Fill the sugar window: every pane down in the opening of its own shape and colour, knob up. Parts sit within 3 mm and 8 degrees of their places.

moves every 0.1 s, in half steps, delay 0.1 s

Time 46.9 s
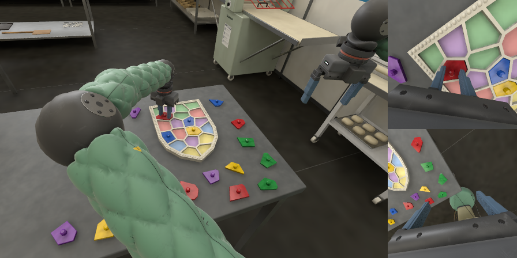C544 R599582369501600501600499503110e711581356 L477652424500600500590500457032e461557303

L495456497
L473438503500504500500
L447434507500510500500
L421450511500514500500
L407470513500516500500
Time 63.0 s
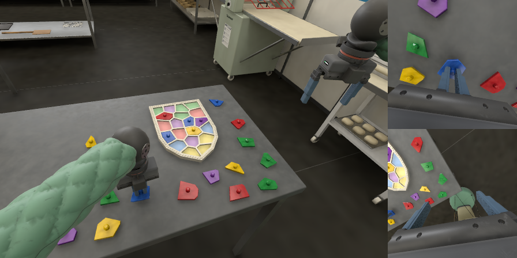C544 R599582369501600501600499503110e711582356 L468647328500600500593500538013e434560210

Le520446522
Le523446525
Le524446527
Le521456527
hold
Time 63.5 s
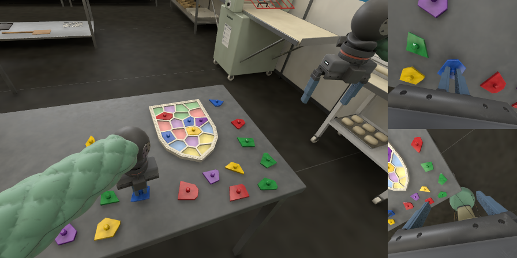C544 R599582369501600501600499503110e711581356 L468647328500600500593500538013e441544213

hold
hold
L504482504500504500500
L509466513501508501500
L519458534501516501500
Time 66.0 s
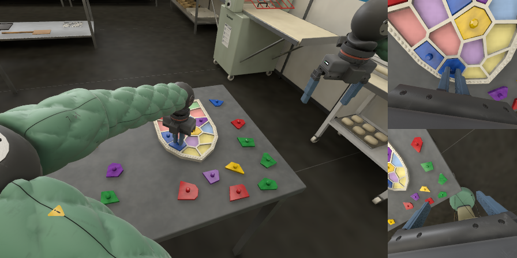C544 R599582369501600501600499503110e711581356 L494649382500600500590500456013e449545272

L501496499
hold
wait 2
L500496497
hold
hold
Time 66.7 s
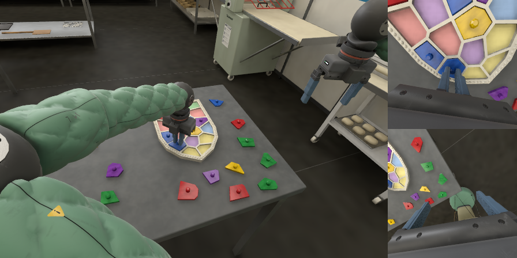C544 R599582369501600501600499503110e711581356 L494649382500600500590500456013e449545272

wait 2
L503498497
hold
L503500497
L501500499
L501500499
L501500499
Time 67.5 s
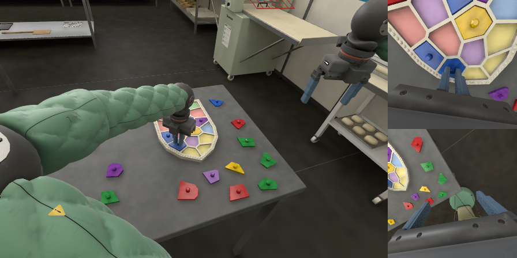C544 R599582369501600501600499503110e711581356 L494650382500600500590500456013e449546273

L503500497
L502500496
hold
L500500497
L501500499
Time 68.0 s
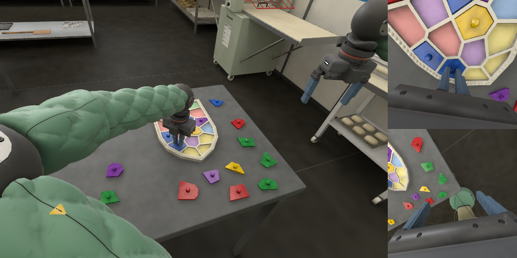C544 R599582369501600501600499503110e711581356 L494650382500600500590500456013e449546273

L501496499
hold
hold
hold
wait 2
L503496497500500500519
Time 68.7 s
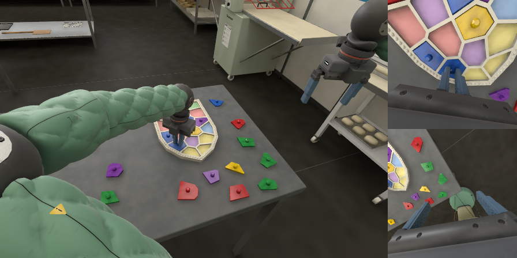C544 R599582369501600501600499503110e711581356 L494650382500600500590500456013e449546273

hold
hold
hold
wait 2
L499478499
L493458498500496500500
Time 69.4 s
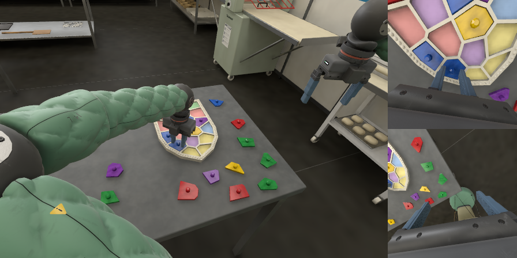C544 R599582369501600501600499503110e711581356 L494650382500600500590500456032e449546272

L479450497500484500500
L463456495500470500500
L453468496500464500500
L451478496500464500500
L448482499500462500500
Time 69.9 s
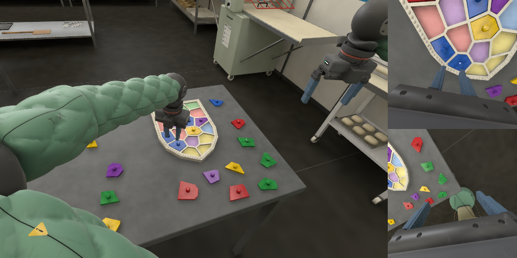C544 R599582369501600501600499503110e711581356 L486641382500600500597500476032e447544266

L449484497501462501500
L451488496501462501500
L449488497500462500500
L449490497500464500500
L450490499500464500500
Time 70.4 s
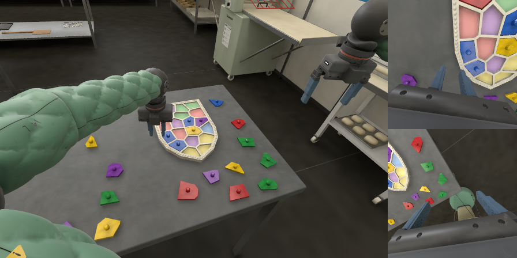C544 R599582369501600501600499503110e711581356 L472638381501600500599499510032e446544262

L450492499499464501500e508494512
L449492497499462501500
L451492496501462501500
L449494497501462501500
L448496499501462501500
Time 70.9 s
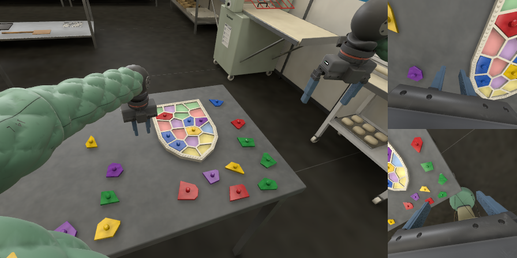C544 R599582369501600501600499503110e711581356 L458637381500600501590500543032e446543259

L449498500500464500500
L448500499500464500500
L449500497500464500500
L451498496501462501500e507500523
L448500496500462503500e509498525
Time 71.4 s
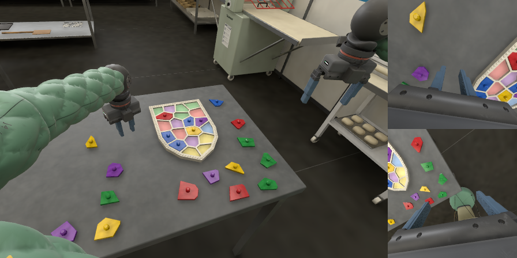C544 R599582369501600501600499503110e712581356 L444638381500600500571499570032e446543259

L449500497500462500500e507502529
L450504499500462500500e504510529
L448504499500462500500e503512527
L445504496500462500500
L445504496501462501500
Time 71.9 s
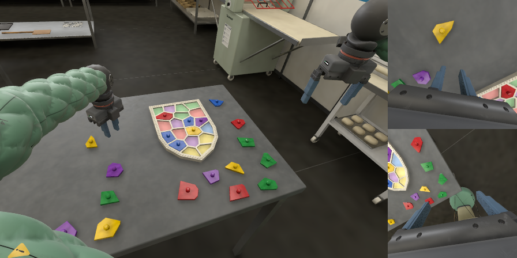C544 R599582369501600501600499503110e711581356 L430640381500600500543500590032e446544261

L448506496501464501500
L450508499500464500500
L450514499500462500500
L450520499500464503500
L455528498500466503500e503520543
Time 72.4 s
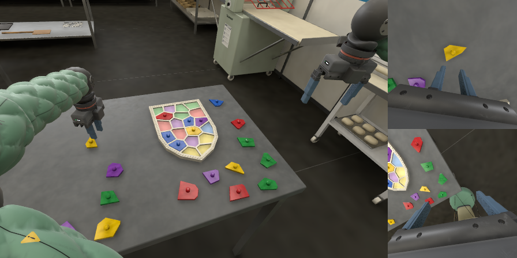C544 R599582369501600501600499503110e712581356 L416643381500600500511500599032e445546264

L469532498500476500500e502522541
L485536495500488500500e499524535
L496532496
L502524496501498501500
L503510497
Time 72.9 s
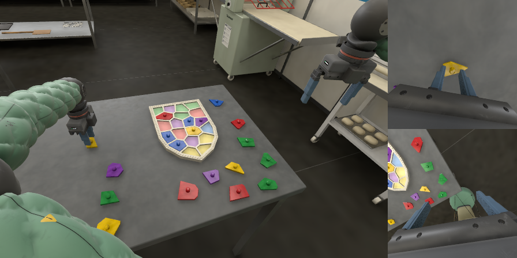C544 R599582369501600501600499503110e712581356 L410653381500600500496500600032e445549268

hold
hold
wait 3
L504494499
hold
hold
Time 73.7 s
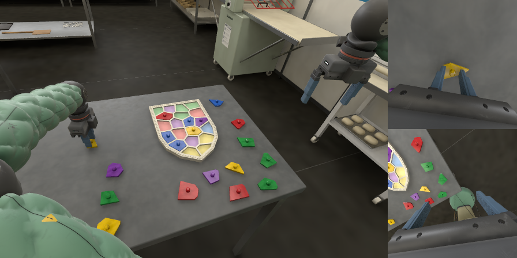C544 R599582369501600501600499503110e712581356 L410654381499600500495500600032e445549268

hold
L500496497500500500496
hold
hold
L503494497500500500496
hold
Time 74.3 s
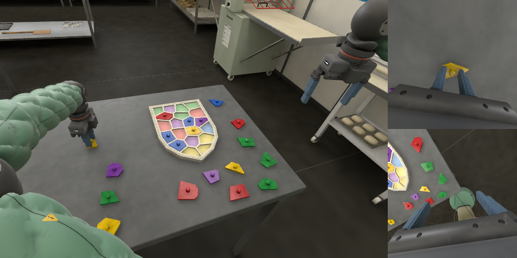C544 R599582369501600501600499503110e712581356 L410654382499600500495500600024e445549268

L503496497500500500496
hold
L503496497500500500496
hold
L503494497501500501496
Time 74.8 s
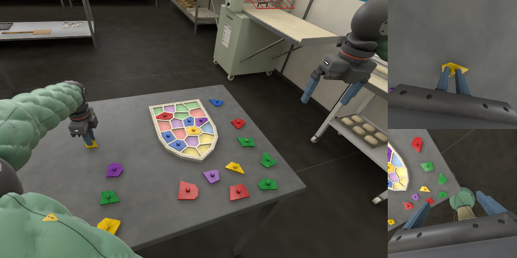C544 R599582369501600501600499503110e712581356 L410654382500600500495500600016e445550268

hold
L500494497500500500496
L500496497
hold
hold
